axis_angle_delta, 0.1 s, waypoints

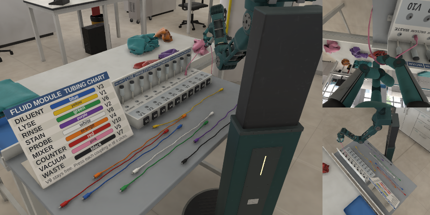R 619 40 1097, 44 29 -85, -34 93 15, 12, tips 0 29 105, 8 5 150, -3 2 147. Base. Camera -874 463 1625, 84 -8 -54, -10 -99 0

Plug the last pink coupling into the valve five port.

position: 0.0 0.0 3.5; rotation: -0.53 0.70 -0.48 0.3; gripper: 0.0; thumb: 0.0 0.1 0.1; index: -1.0 -0.6 -0.6; middle: 0.5 -0.3 -0.3
base: 0.1 0.0 0.0
